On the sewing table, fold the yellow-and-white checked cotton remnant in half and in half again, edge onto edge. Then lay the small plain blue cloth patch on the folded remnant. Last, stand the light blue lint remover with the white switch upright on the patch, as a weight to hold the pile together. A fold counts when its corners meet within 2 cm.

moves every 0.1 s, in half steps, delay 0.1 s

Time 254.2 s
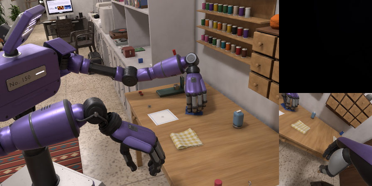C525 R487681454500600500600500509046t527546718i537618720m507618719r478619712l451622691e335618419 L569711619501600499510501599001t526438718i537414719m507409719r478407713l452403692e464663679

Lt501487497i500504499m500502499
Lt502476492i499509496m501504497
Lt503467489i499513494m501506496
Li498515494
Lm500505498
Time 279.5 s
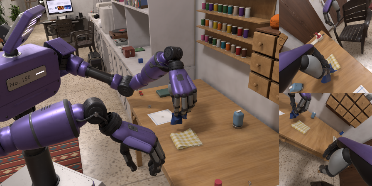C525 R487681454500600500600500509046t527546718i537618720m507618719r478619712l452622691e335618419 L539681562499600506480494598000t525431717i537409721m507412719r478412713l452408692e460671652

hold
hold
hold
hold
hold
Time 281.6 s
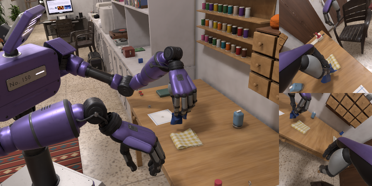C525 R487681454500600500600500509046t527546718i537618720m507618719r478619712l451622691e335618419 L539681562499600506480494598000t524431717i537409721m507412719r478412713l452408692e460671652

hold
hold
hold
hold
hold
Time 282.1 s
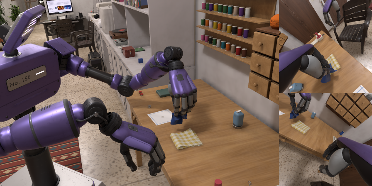C525 R487681454500600500600500509046t527546718i537618720m507618719r478619712l452622691e335618419 L539681562499600506480494598000t524431717i537409721m507412719r478412713l452408692e460671652

hold
hold
hold
hold
hold
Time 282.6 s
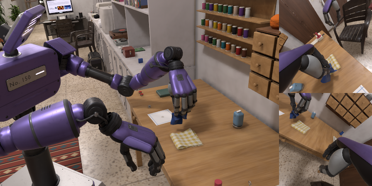C525 R487681454500600500600500509046t527546718i537618720m507618719r478619712l452622691e335618419 L539681562499600506480494598000t524431717i537409721m507412719r478412713l452408692e460671652

hold
hold
hold
hold
hold
hold
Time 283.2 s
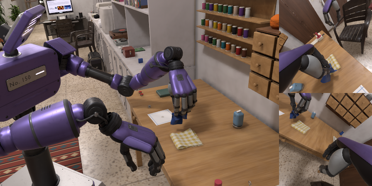C525 R487681454500600500600500509046t527546718i537618720m507618719r478619712l451622691e335618419 L539681562499600506480494598000t524431717i537409721m507412719r478412713l452408692e460671652

hold
hold
hold
hold
hold
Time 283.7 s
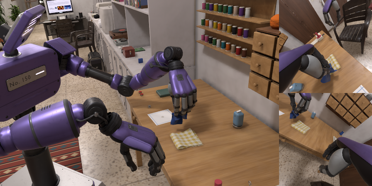C525 R487681454500600500600500509046t527546718i537618720m507618719r478619712l451622691e335618419 L539681562499600506480494598000t524431717i537409721m507412719r478412713l452408692e460671652

hold
hold
hold
hold
hold
hold
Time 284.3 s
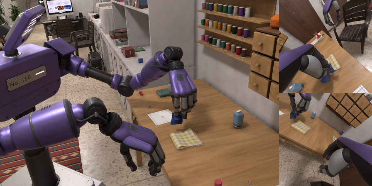C525 R487681454500600500600500509046t527546718i537618720m507618719r478619712l451622691e335618419 L539681562499600506480494598000t524431717i537409721m507412719r478412713l452408692e460671652

hold
hold
hold
hold
hold
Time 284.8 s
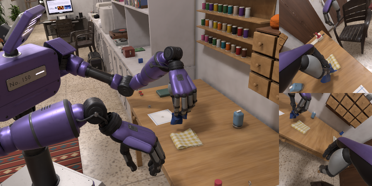C525 R487681454500600500600500509046t527546718i537618720m507618719r478619712l452622691e335618419 L539681562499600506480494598000t524431717i537409721m507412719r478412713l452408692e460671652

hold
hold
hold
hold
hold
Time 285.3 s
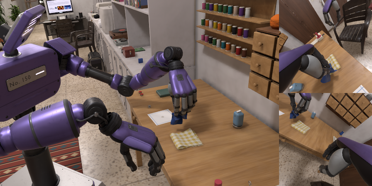C525 R487681454500600500600500509046t527546718i537618720m507618719r478619712l452622691e335618419 L539681562499600506480494598000t524431717i537409721m507412719r478412713l452408692e460671652

hold
hold
hold
hold
hold
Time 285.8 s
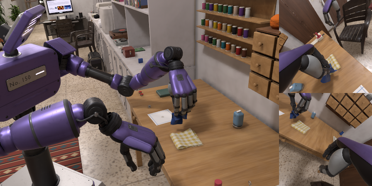C525 R487681454500600500600500509046t527546718i537618720m507618719r478619712l452622691e335618419 L539681562499600506480494598000t524431717i537410721m507412719r478412713l452408692e460671652

hold
hold
hold
hold
hold
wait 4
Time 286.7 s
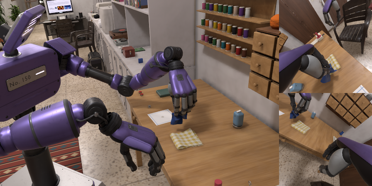C525 R487681454500600500600500509046t527546718i537618720m507618719r478619712l452622691e335618419 L539681562499600506480494598000t524431717i537410721m507412719r478412713l452408692e460671652

hold
hold
hold
hold
hold
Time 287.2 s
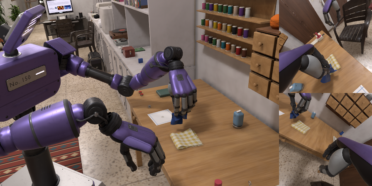C525 R487681454500600500600500509046t527546718i537618720m507618719r478619712l451622691e335618419 L539681562499600506480494598000t524431717i537410721m507412719r478412713l452408692e460671652

hold
hold
hold
hold
hold
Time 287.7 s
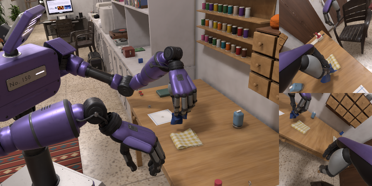C525 R487681454500600500600500509046t527546718i537618720m507618719r478619712l451622691e335618419 L539681562499600506480494598000t524431717i537410721m507411719r478412713l452408692e460671652

hold
hold
hold
hold
hold
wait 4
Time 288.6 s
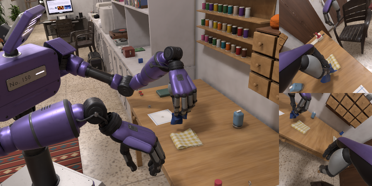C525 R487681454500600500600500509046t527546718i537618720m507618719r478619712l451622691e335618419 L539681562499600506480494598000t524431717i537410721m507411719r478412713l452408692e460671652

hold
hold
hold
hold
hold
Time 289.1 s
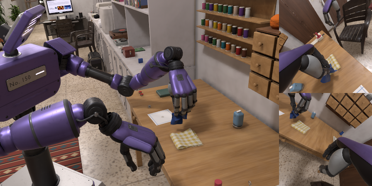C525 R487681454500600500600500509046t527546718i537618720m507618719r478619712l451622691e335618419 L539681562499600506480494598000t524431717i537410721m507411719r478412713l452408692e460671652

hold
hold
hold
hold
hold
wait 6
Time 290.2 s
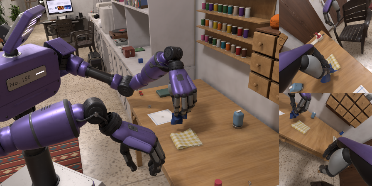C525 R487681454500600500600500509046t527546718i537618720m507618719r478619712l451622691e335618419 L539681562499600506480494598000t524431717i537410721m507411719r478412713l452408692e460671652

hold
hold
hold
hold
hold
hold
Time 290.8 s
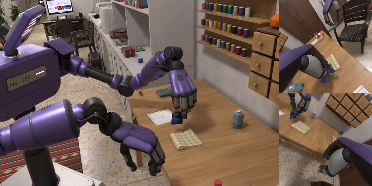C525 R487681454500600500600500509046t527546718i537618720m507618719r478619712l451622691e335618419 L539681562499600506480494598000t524431717i537410721m507411719r478412713l452408692e460671652

hold
hold
hold
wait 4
L496512496
L496524490503500500500
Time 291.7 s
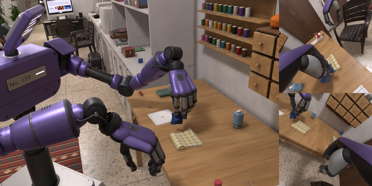C525 R487681454500600500600500509046t527546718i537618720m507618719r478619712l452622691e335618419 L539681562499600506480494598000t524431717i537410721m507411719r478412713l452408692e460671652

L496536482506500500500
L499540473506500500500
L500538469
L502532465500500500500
L503528463
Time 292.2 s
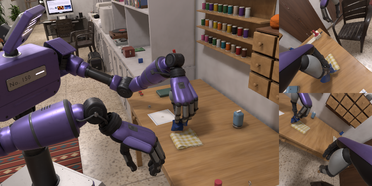C525 R487681454500600500600500509046t527546718i537618720m507618719r478619712l451622691e335618419 L539691556497599510481490598000t524431717i537410721m507411719r478412713l452408692e459672649

L505528462497500497500
L503530463496500496500
L503534466493500496500
L503536469490498496500
L502536470489498494500
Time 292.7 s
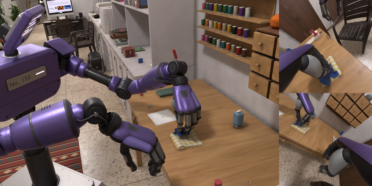C525 R487681454500600500600500509046t527546718i537618720m507618719r478619712l451622691e335618419 L541699546497600508481491598000t524431717i537410721m507411719r478412713l452408692e457672643

L500532477489500494500
L499530484490500496500
L500524492492500497500
L499518496493500498500
L497510497
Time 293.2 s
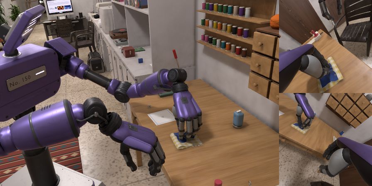C525 R487681454500600500600500509046t527546718i537618720m507618719r478619712l452622691e335618419 L542707541499600501481499598000t524431717i537410721m507411719r478412713l452408692e454678643

L497502500
hold
hold
L497504500t505476491
L499504499t504486494i499506497m500498498r500493501l499493500
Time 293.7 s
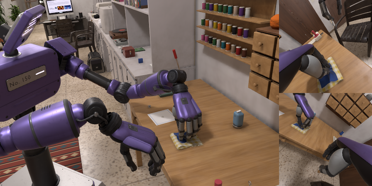C525 R487681454500600500600500509046t527546718i537618720m507618719r478619712l452622691e335618419 L542708541500600499481500598000t524431717i537410721m507411719r478412713l452408692e453680643

L499504496t503507499i500488501m500486500r500479501l499482500
L499502496t502521501i500476499m500476501r500474500l501480500
L499502493t502525502i500478500m501481500r501480500l500483500
L499498493499498499500t500517502i500483499m500485501r500489499l501488499
L499496493i500494500l500491499
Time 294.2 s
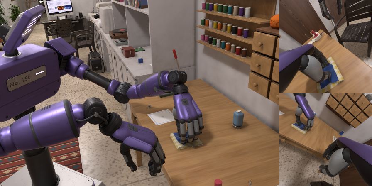C525 R487681454500600500600500509046t527546718i537618720m507618719r478619712l452622691e335618419 L542709540499600499481500598037t526451717i537387720m507389718r478385713l452385692e453679643

L499498493t500501500l500495500
L499500493t500499500
L499500493
L497498494
L497498494499500499500
